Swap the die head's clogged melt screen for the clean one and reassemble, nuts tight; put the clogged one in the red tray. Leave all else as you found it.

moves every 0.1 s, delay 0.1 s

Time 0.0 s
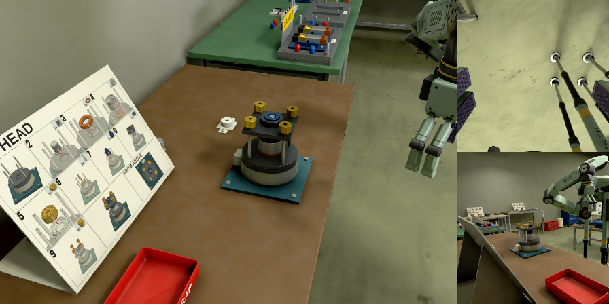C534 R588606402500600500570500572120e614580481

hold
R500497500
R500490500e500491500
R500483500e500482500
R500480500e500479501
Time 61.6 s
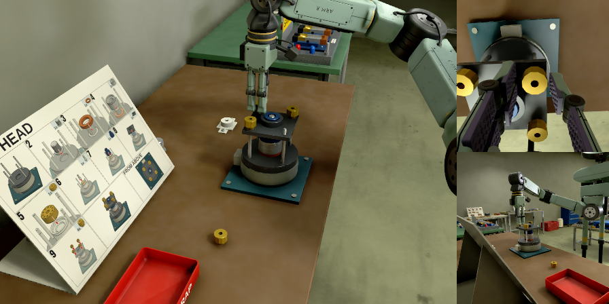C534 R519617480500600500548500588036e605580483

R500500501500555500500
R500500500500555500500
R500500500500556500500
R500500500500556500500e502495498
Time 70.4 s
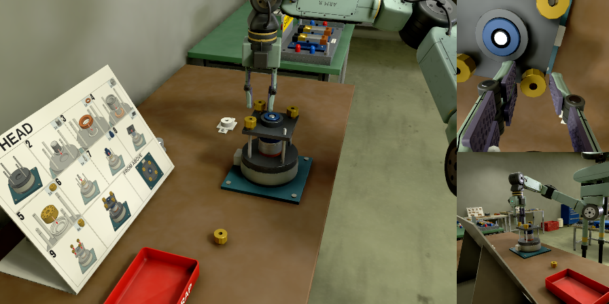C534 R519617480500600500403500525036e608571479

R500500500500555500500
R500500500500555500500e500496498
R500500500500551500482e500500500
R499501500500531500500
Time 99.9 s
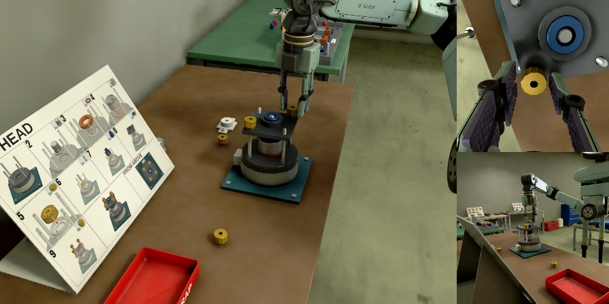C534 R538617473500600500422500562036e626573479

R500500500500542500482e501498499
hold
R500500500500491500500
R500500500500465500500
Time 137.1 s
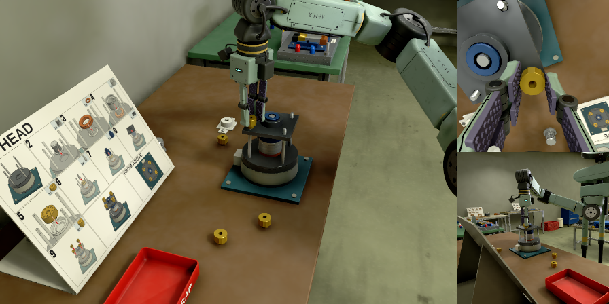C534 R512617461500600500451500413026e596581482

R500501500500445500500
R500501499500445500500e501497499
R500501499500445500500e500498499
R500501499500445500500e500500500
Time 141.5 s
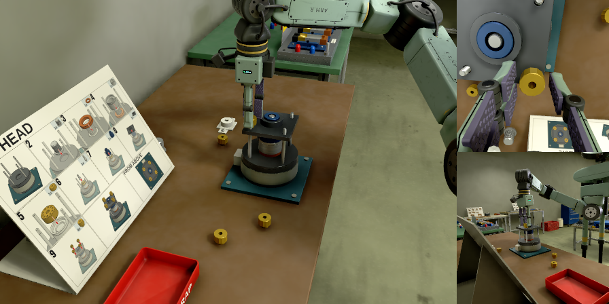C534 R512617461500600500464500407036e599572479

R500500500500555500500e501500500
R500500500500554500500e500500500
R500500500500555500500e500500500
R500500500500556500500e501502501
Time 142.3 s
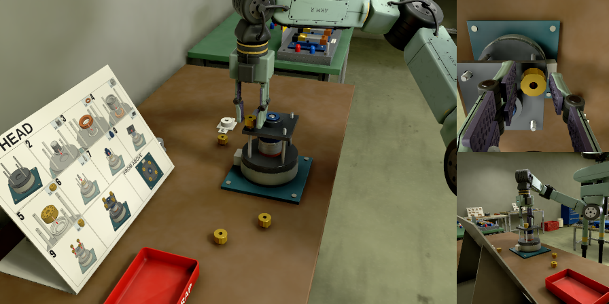C534 R512617461500600500410500544036e599572479

R500499500500552500482
R500499500500530500500e501491496
R500500500500505500500
R500501500500476500500
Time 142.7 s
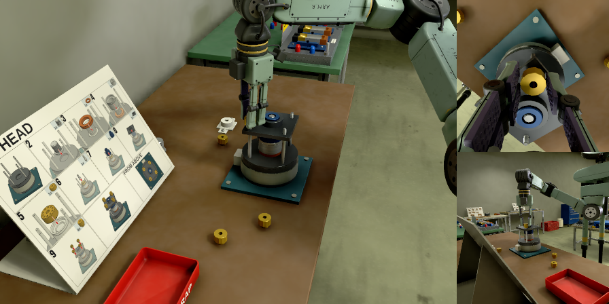C534 R512616461500600500450500586027e600567477

R501501499500455500500
R501501499500446499500
R501501499500444499500
R500501499500443500500
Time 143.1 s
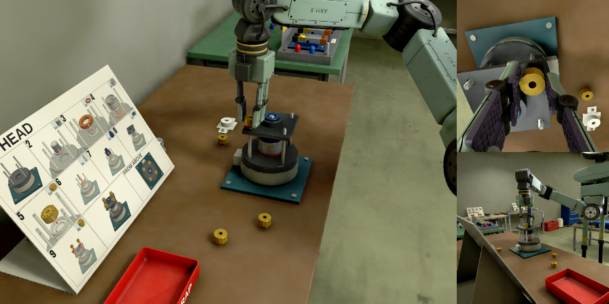C534 R512616461500600500408500539026e599572479

R500501499500443499500e492522507
R500501500500444499500e493517505
R500501500499445499500e499504501
R500501500500445500500
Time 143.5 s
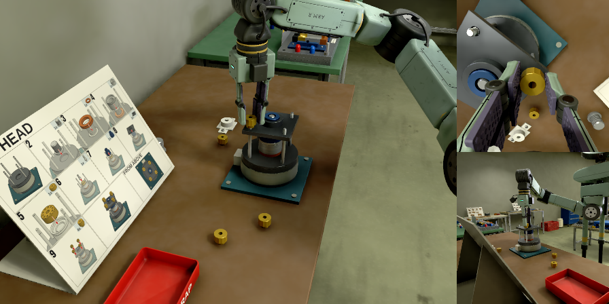C534 R512616461500600500414500449026e596580482

R500501500500444500500e501499500
R500501500500444500500
R500501499500444500500e501499500
R500501500500445500500e501497499
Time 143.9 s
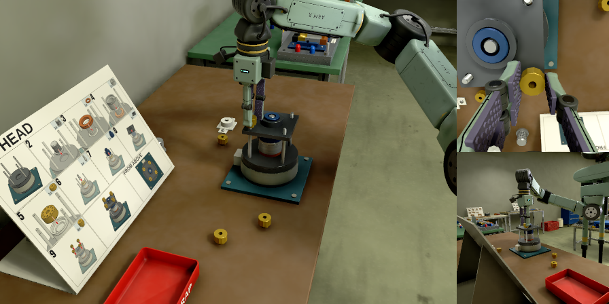C534 R512616461500600500480500402026e596580482

R500501500500445500500e499501500
R499501500500446500500e499500500
R499501499500446500500
R499501499500446500500e500500500
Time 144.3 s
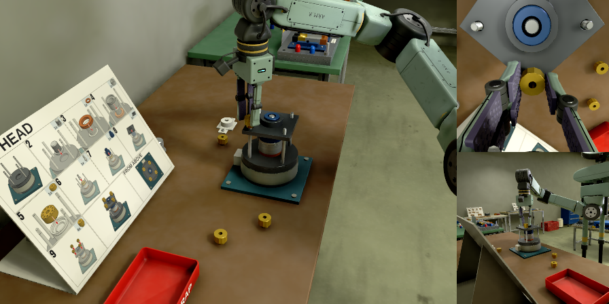C534 R512616461500600500558500418026e596581482

R499501499500444500500e501500500
R500501499500444500500e501497499
R499501499500444500500e500500500
R499501499500445500500e499503501
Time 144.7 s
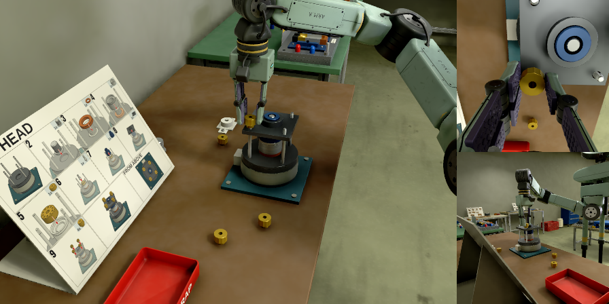C534 R512616462500600500599500487026e597580482

R499501499500444500500e500500500
R500502499500445500500
R500502499500446500500e500498499
R500502499500445499500e500498499
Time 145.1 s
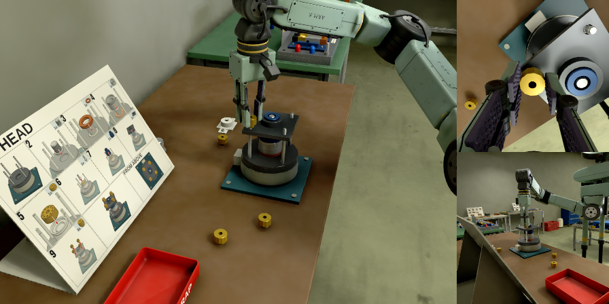C534 R512616462499600500582500557026e596581482

R500502499500446499500e499500500
R500502499500444499500e499500500
R500501499500449499500
R500499499500468500500
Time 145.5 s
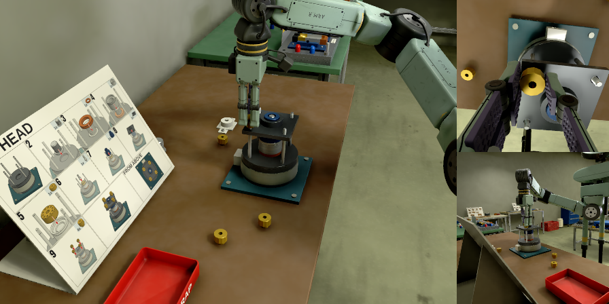C534 R512616461500600500515500599026e596580482

R500496499
hold
hold
hold
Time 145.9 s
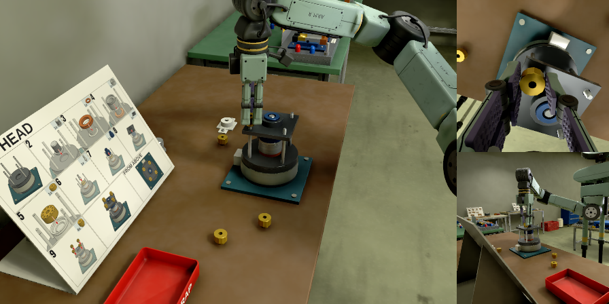C534 R512615461500600501496499600026e596581482

R500492500
R498485499499503500500
R491488494500509500500
R482497489500515500500
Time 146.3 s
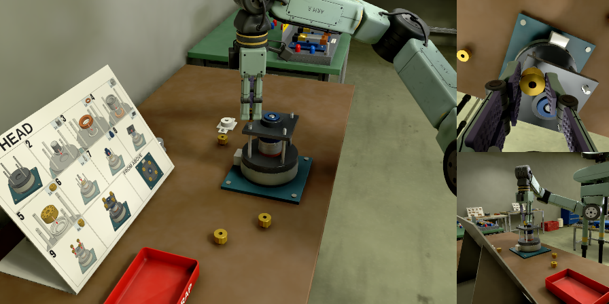C534 R510611460500600500502500600026e594579481

R472511484500517500500
R465523481500518500500
R465531480501518500500
R467536481501518500500
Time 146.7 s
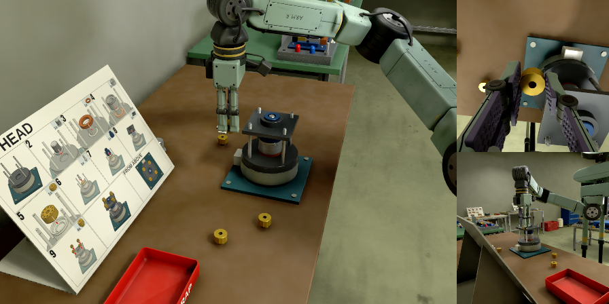C534 R496620453501600500529500596026e580579477

R471540484500518501500
R476544487500518501500
R481547489500518501500
R485549491500518501500
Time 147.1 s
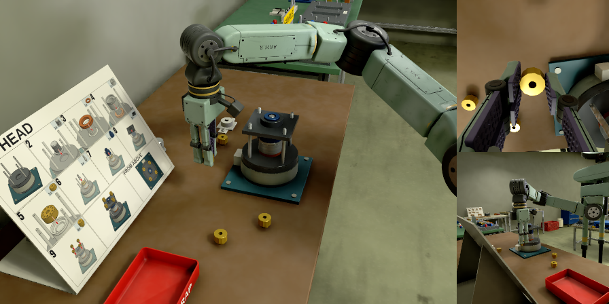C534 R486636448501600500550499586026e572584475

R491544495500516501500e493514500
R496537497500514501500e498513502
R499524499500508501500e499510502
R500515500
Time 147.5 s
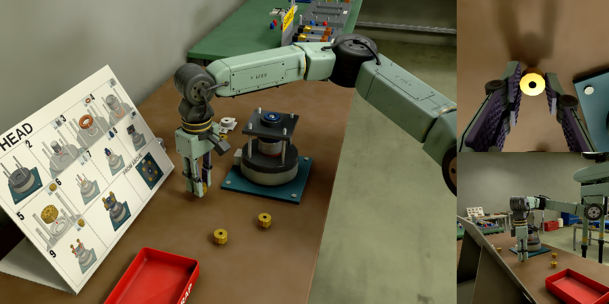C534 R483654446500600500569499573026e568592475

R500506500
hold
hold
R500503500500500500514
R500503500500500500511
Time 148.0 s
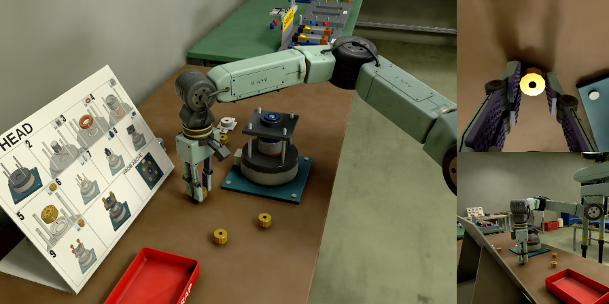C534 R483655446500600500569500572026e568592475

hold
hold
R501499500
hold
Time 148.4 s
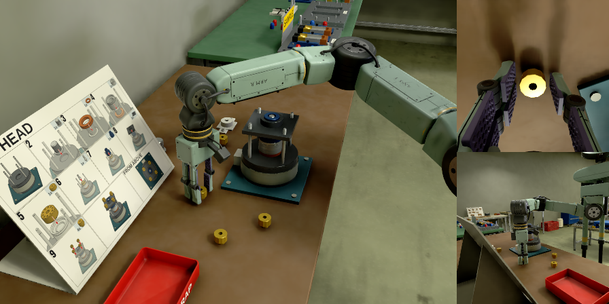C534 R483656446500600500569500572037e568593476

R500494500
R500485500
R500474501500503500500
R501464502500510500500
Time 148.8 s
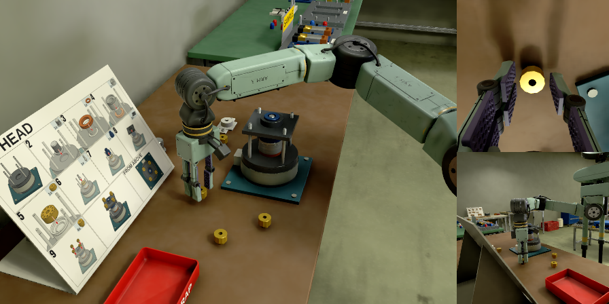C534 R483653446500600500569500572037e568591475

R503459502500515500533
R505458503500517500500
R510458505500519500500
R515460507499519499500
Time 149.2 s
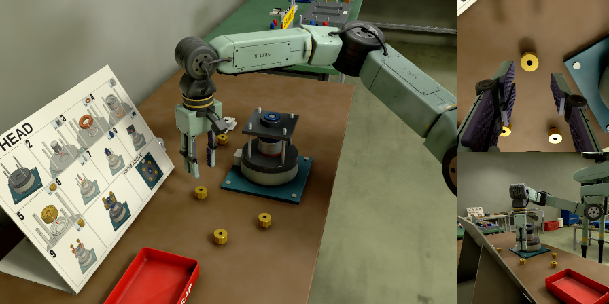C534 R484636447500600501582500558043e570582474

R519463509499518499500
R523465513500518500500
R528470516500518500500
R531474518500519499500
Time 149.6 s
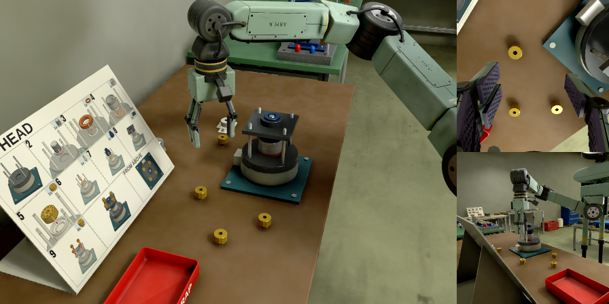C534 R494618451499600500596501529070e582571474

R533480518500518499500e531493507
R535486519500518499500e534503511
R537492521500518500500e536503510
R538496522500518499500
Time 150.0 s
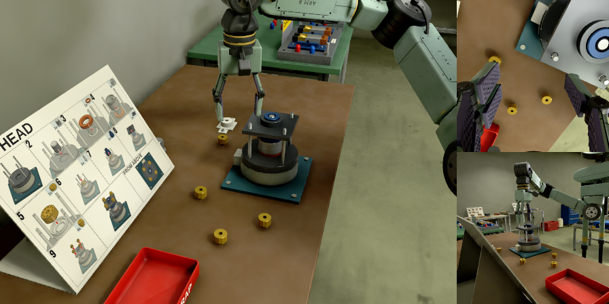C534 R507610458500600500600500505070e593570477

R534499519500518499500
R528502516499518499500
R519506511499516499500
R510509506500510500500
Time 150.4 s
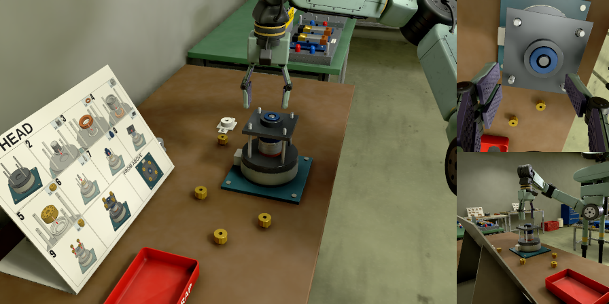C534 R523610467500600500597500474070e611569478

R504509502500506500500
hold
hold
hold
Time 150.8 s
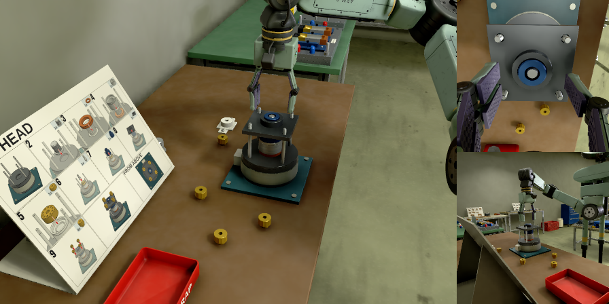C534 R525612467500600500594500467070e613570479

R499506500501499500493
R499512500
R500516500500500500500
R500516500
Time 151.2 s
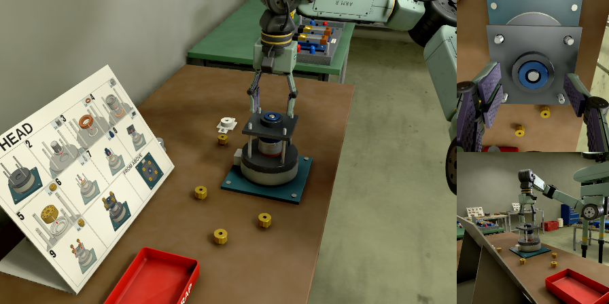C534 R525615467500600501595500467066e613571479

R500513500
R500509500
R501504500
hold
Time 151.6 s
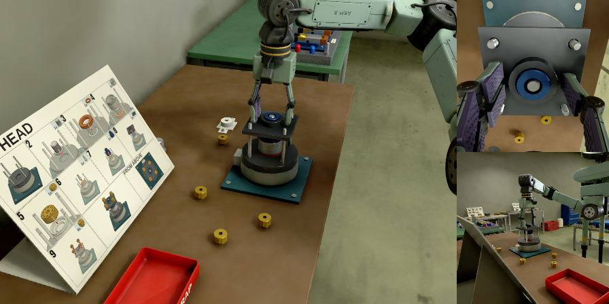C534 R525620467500600500594500467063e613573480

R500500500
hold
R500500500500500500477
hold
hold
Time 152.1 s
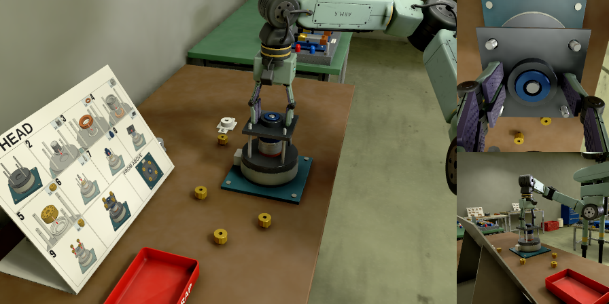C534 R525621467500600500594500467062e613574480

hold
hold
hold
hold
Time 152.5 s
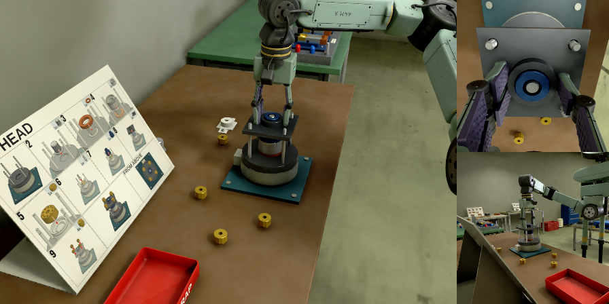C534 R525621467500600500594500467051e613573480

hold
R500500500
R500495500
R500489500
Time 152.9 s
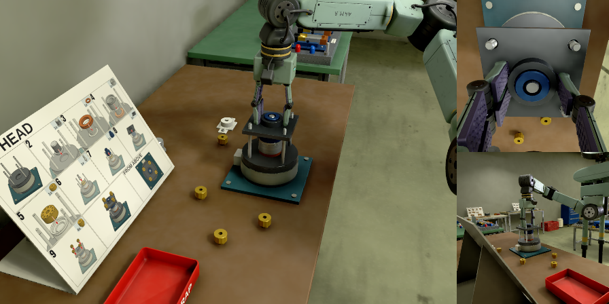C534 R525621467500600500594500467051e613573480

R499482500500500500500
R500478499
R500476499
R500479500
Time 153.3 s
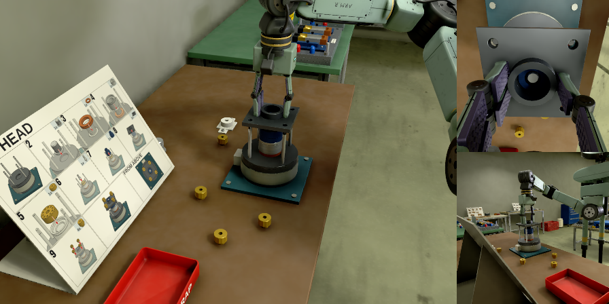C534 R525614467500600500594500467050e613571479

R500486500
hold
hold
hold
hold
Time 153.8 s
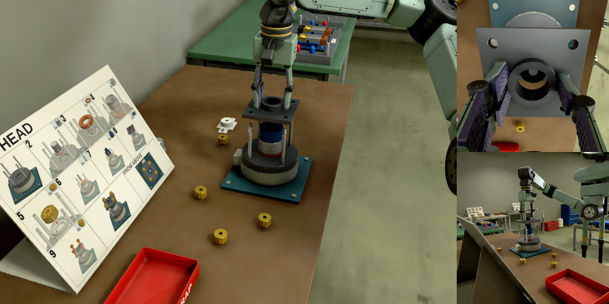C534 R525610467500600500594500467050e612569478

hold
R501497500
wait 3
R500493493
R500490485
R499490474
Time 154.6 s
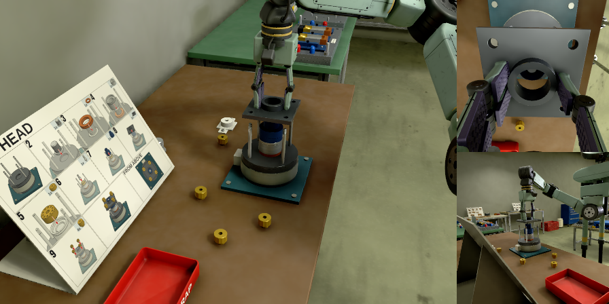C534 R525609466500600500594500467050e612569478

R497492464e486502501
R496496456e481503501
R496499451e481496496
R496503447e476499497
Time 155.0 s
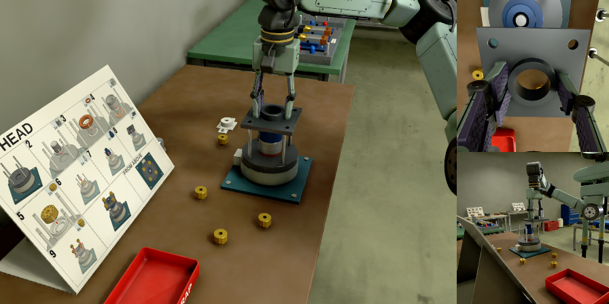C534 R523608449500600501594500467050e607568478

R495506448e470506499
R495511449
R495515449e466506495
R495518451e462512495
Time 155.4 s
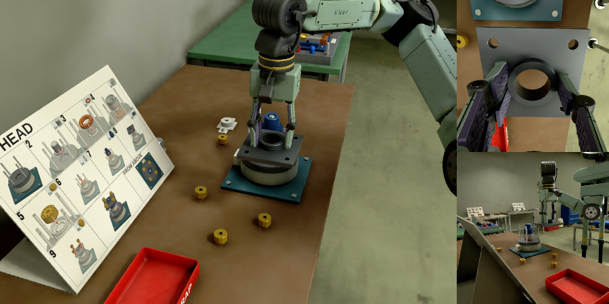C534 R520613427500600501594500467050e595569477

R495522454
R496527457e465513493
R497531461e463521494
R497537466
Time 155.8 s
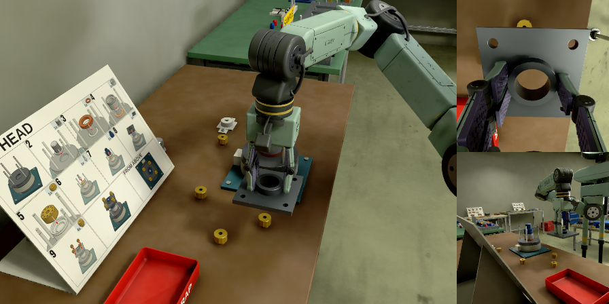C534 R517625407500600501594500467050e579573474

R498541472
R500541480
R500540488
R500534495
